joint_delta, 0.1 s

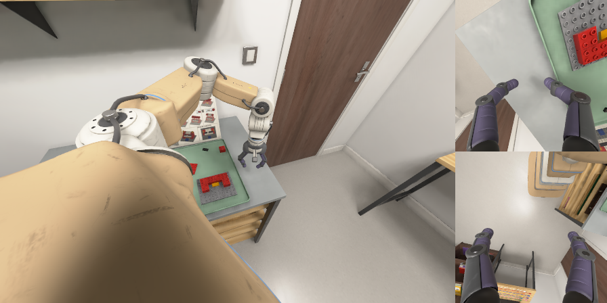R joints 150 27 -103 114 -83 54 84, 283 -200 420, 0 0 -100, 0 100 0, 126, tips 0 -74 146, 0 74 147. L joints 91 51 -109 95 -71 -2 96, 382 377 75, 0 0 -100, -79 61 0, 44, tips 0 31 146, 0 -30 146. Torso joints 562. Base. Head 58 46. Camera 61 69 612, 37 59 -72, 84 -54 0

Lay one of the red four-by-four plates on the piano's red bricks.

R500500500500500500499500 L512563470459520519238501t500501500i500499500 B500500500
